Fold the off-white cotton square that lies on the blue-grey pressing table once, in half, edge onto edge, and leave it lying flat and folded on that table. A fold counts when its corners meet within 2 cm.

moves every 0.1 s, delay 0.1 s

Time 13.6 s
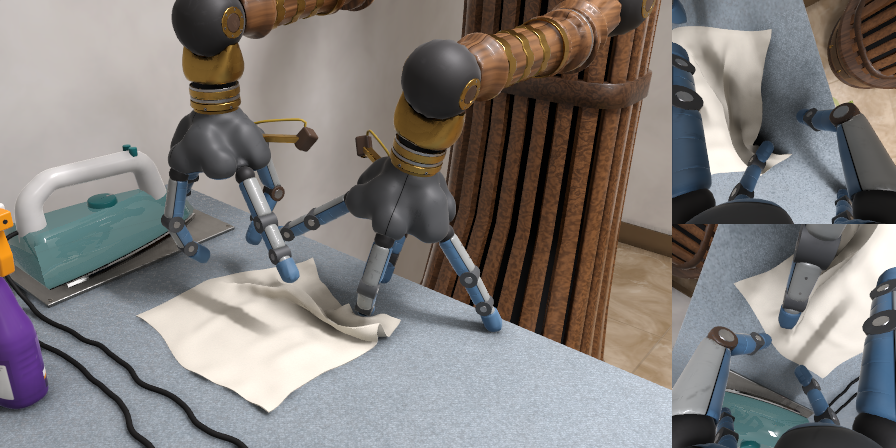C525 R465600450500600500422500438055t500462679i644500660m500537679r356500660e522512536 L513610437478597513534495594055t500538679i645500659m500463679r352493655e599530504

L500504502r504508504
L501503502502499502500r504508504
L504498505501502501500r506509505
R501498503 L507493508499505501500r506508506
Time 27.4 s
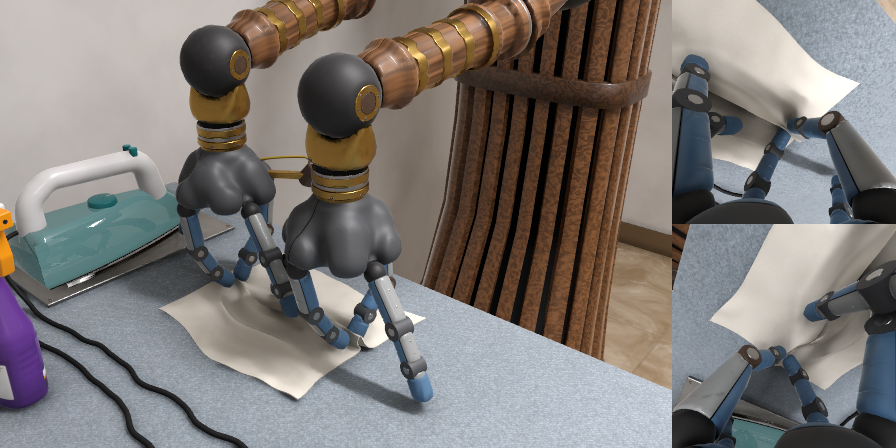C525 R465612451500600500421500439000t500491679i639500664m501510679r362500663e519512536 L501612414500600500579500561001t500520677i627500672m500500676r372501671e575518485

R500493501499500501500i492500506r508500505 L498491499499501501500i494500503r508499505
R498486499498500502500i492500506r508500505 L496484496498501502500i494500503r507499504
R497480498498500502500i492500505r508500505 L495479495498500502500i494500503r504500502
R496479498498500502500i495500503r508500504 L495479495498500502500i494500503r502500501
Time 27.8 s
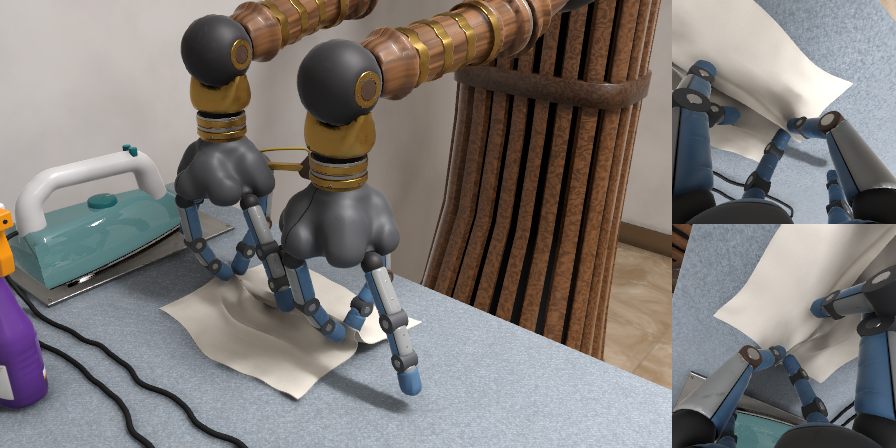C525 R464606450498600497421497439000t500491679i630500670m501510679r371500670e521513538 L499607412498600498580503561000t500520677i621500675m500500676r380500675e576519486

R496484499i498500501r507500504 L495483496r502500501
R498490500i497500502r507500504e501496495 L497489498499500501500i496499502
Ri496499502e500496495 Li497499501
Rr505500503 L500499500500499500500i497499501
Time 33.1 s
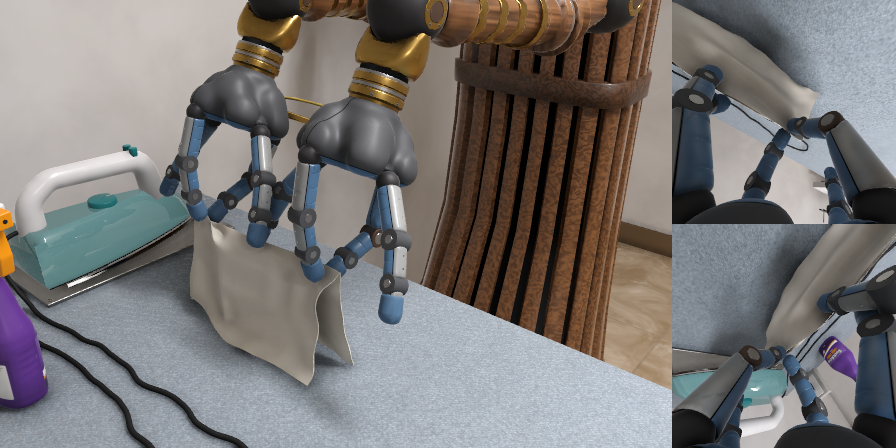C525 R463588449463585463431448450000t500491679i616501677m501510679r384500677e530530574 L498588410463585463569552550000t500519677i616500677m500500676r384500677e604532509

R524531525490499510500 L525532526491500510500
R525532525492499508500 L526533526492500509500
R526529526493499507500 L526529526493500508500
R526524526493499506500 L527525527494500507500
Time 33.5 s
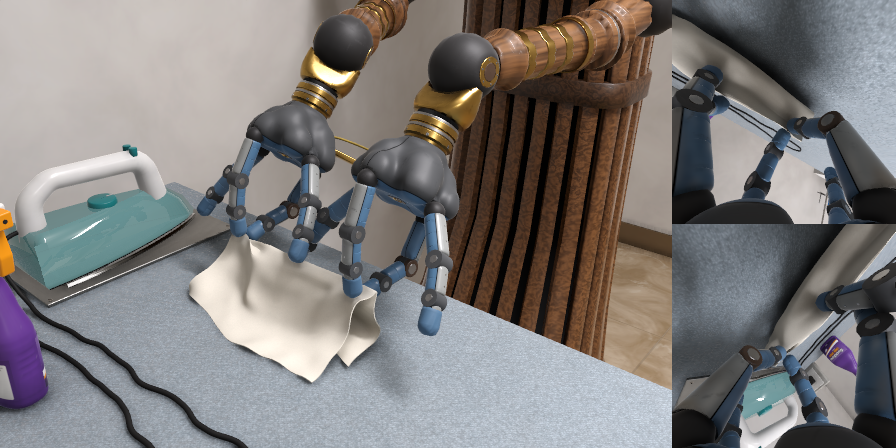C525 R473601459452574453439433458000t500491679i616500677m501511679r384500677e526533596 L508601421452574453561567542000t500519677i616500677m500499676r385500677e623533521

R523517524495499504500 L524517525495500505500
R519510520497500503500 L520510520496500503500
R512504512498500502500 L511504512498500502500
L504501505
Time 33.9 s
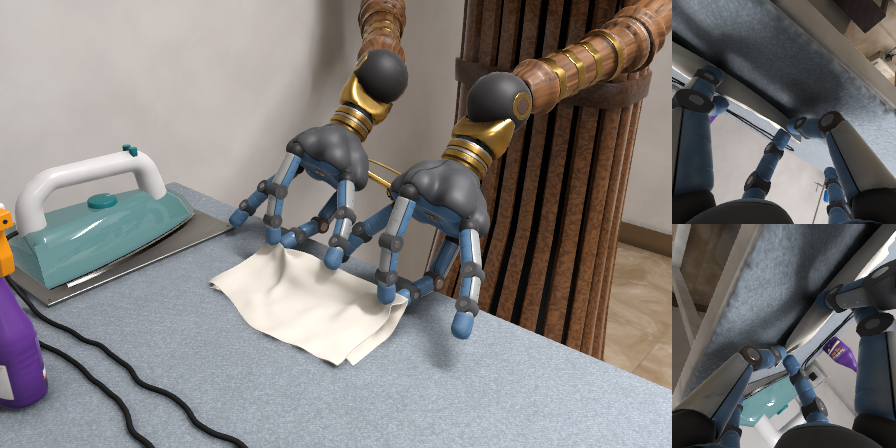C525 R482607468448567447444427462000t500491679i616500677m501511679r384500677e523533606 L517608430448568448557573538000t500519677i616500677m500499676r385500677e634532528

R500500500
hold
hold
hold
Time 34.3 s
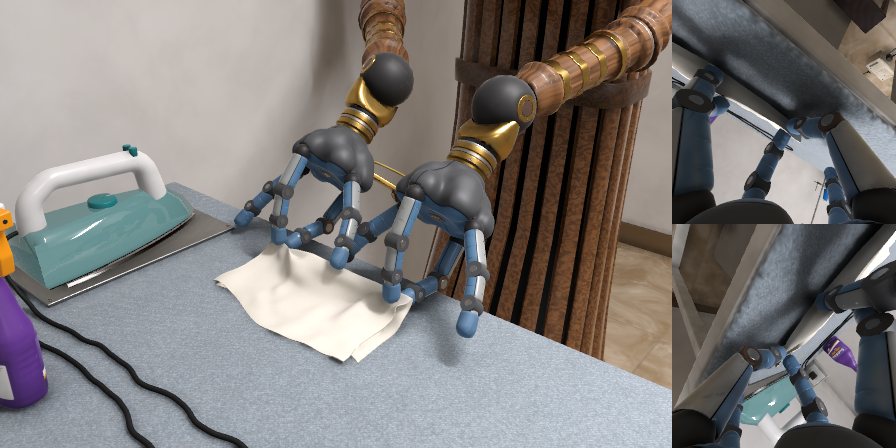C525 R482608468448567447444426462000t500491679i616500677m501511679r384500677e523533606 L517608430447567448556573538000t500519677i616500677m500499676r385500677e634532528

L502499501
R502499501
L501500500
hold
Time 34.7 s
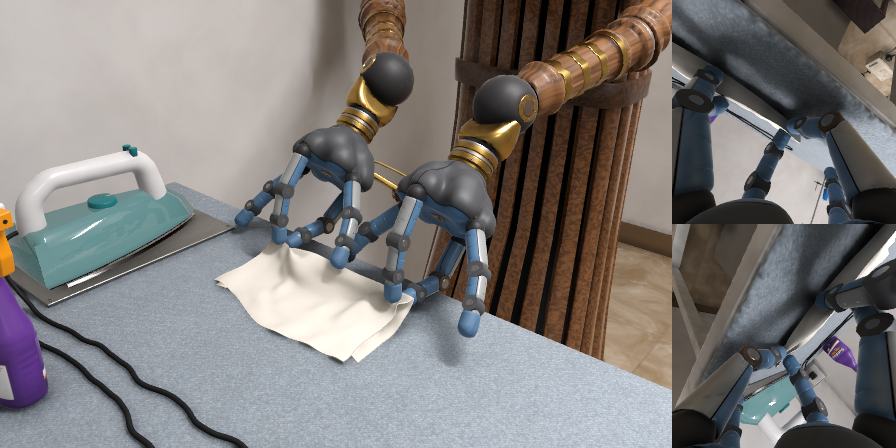C525 R483607468448567447444426462000t500491679i616500677m501511679r384500677e523533606 L518608430447567448556573538000t500519677i616500677m500499676r385500677e634532528

R500499501
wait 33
Lt500496499
Rt500503497i506500497m499493495r493500497 Lt500498500i507500497m500499499r493500497
Rt500493499i519500489m499504498r483500491 Lt500502501i517500491m500487502r483500491
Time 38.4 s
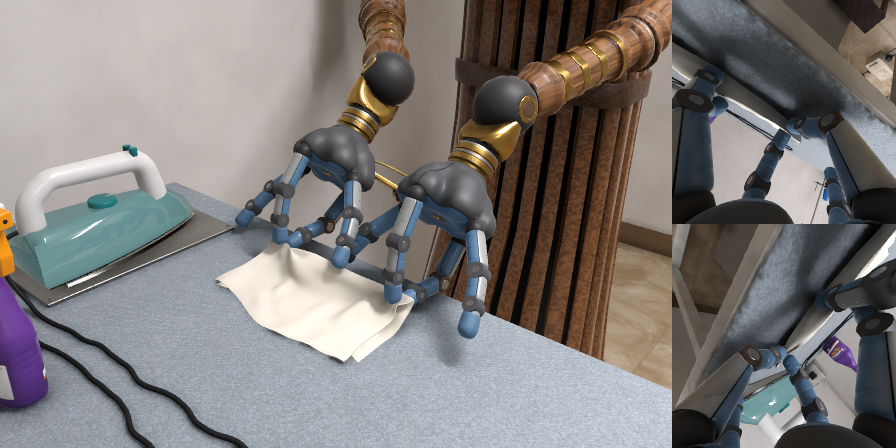C525 R483607468448567447444426462000t500491679i616500677m501511679r384500677e523533606 L518608430447567448556573538000t500519677i616500677m500499676r384500677e634532528

Rt500484501i522500487m499513500r477500486 Lt500505502i527500483m500478503r473500483
Rt500485501i522500486m500515501r482500488 Lt500506502i522500484m500478503r477500484
Ri515500489r487500490 Li515500489r485500488
Rr491500492
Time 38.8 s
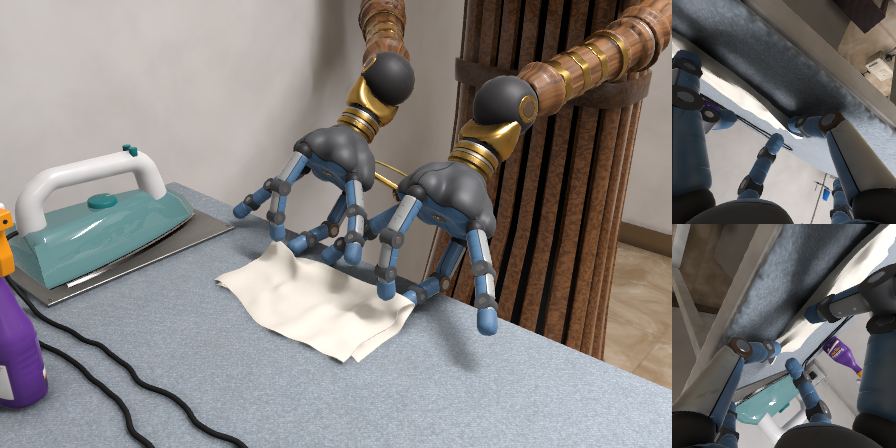C525 R483607468448567447444426462025t500476679i641500662m500522679r362500664e523533606 L518608430448567448556573538025t500524679i641500661m500479678r358500661e634532528

Rm500502500
Ri502500498
hold
Ri503500497
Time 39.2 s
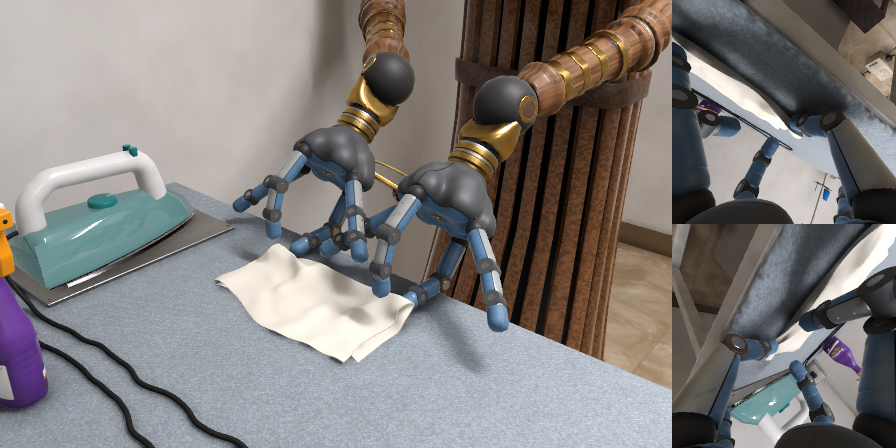C525 R483607468448567447444426462030t500475679i644500660m500525679r355500658e523533606 L518608430447567448556573538030t500525679i646500658m500475679r354500657e634532528

hold
R501499502 L501499502
R507499508e494499506 L507498507
R514499515e491499513 L514498514
R520498521e490498518 L521498520
R522496525 L524496522
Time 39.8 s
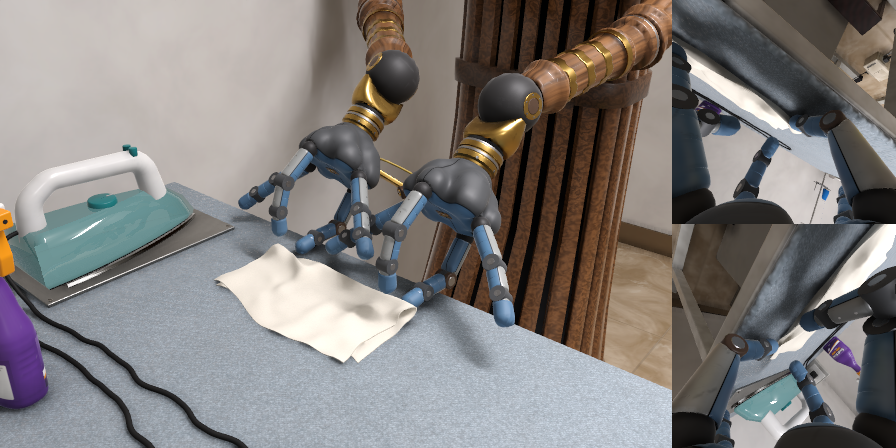C525 R487607473448567447444426462030t500475679i644500660m500525679r354500657e520533612 L522607434448567448557573538030t500525679i646500658m500475679r354500657e641531532

R520489524501500499500 L523489520501500499500
R516482520503500498500 L519481515502500498500
R509473515505500496500 L515472508504500496500
R504466511506500494500 L511466503506500494500
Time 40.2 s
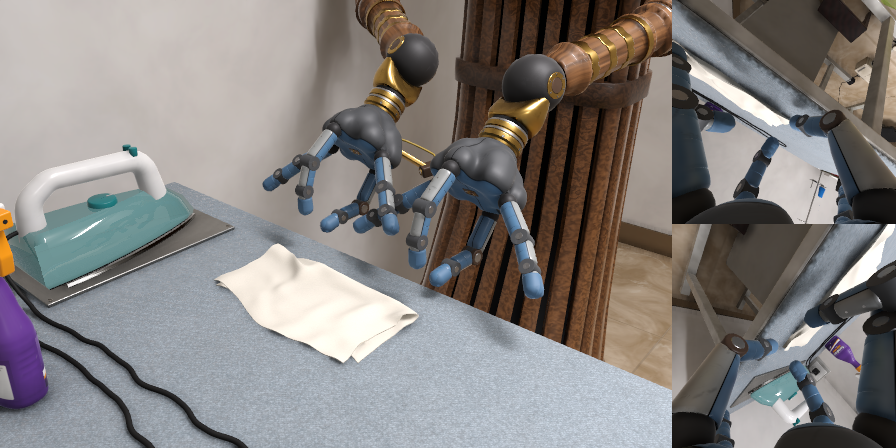C525 R495601483449569449442429460030t500475679i644500660m500525679r354500657e516531620 L532601442449570449558571539030t500525679i646500658m500475679r354500657e650528537

R500462508507500493500 L507463499507500493500
R497463505507500493500e499501496 L504463496507500493500
R495469503506500494500 L502468496506500493500
R496477502505500495500 L502477497505500494500
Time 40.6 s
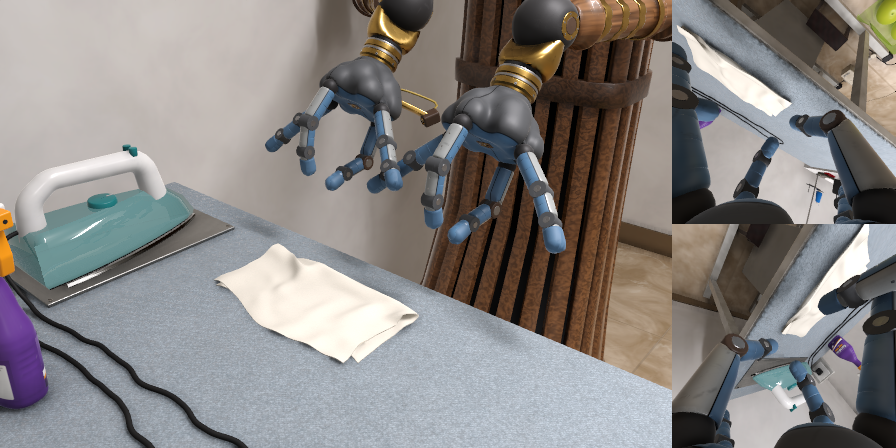C525 R495586486457579456436439454030t500475679i644500660m500525679r354500657e516531621 L535586441456579457565561546030t500525679i646500658m500475679r354500657e648529535

R498486501503501497500 L501487498
L500495500
hold
hold
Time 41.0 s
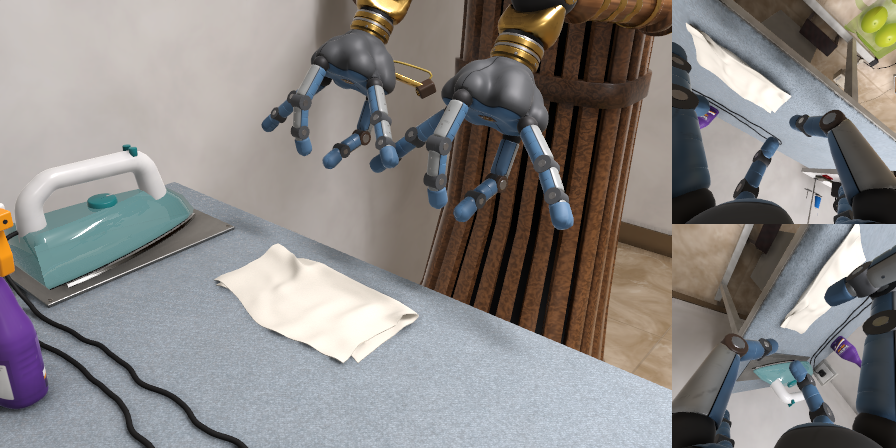C525 R494581486460582459433443452030t500475679i644500660m500525679r354500657e517531619 L535582441459582459567557548030t500525679i646500658m500475679r354500657e646529534

hold
hold
R500500501
R499500500 L499500500
hold
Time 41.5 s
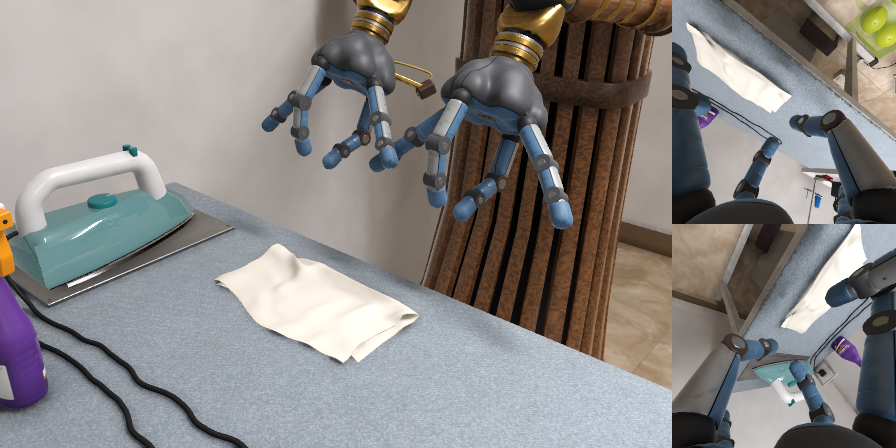C525 R493582486460582459433443452030t500475679i644500660m500525679r354500657e517531619 L535582441460582459567557548030t500525679i646500658m500475679r354500657e645530533

hold
hold
hold
hold
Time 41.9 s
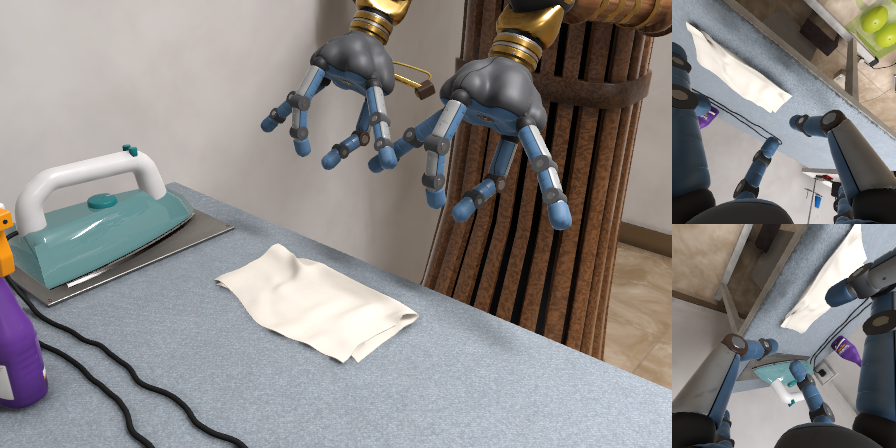C525 R493582486460582459433443452030t500475679i644500660m500525679r354500657e517531619 L535582440460582459567557548030t500525679i646500658m500475679r354500657e645530533

hold
hold
hold
hold
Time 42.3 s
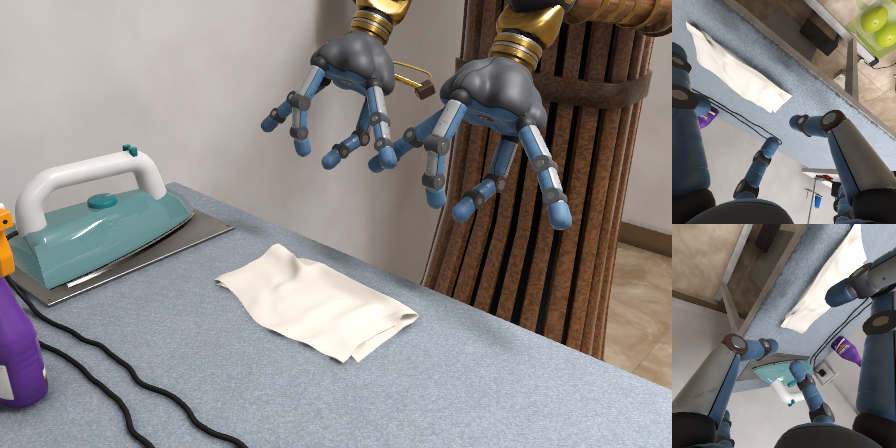C525 R493582486460582459433443452030t500475679i644500660m500525679r354500657e517531619 L535582440460582459567557548030t500525679i646500658m500475679r354500657e645530533

done
